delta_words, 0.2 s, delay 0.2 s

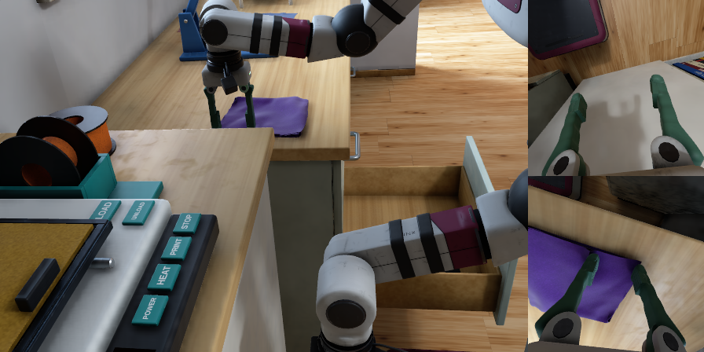R -105 458 944, 0 100 -1, -99 0 13, 53. L 53 647 433, 0 100 0, -14 0 -99, 100. Camera 1239, -5 53 85, 100 9 0

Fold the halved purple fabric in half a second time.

R right 15 down 3 near 2 tipleft 1 open 29 L right 0
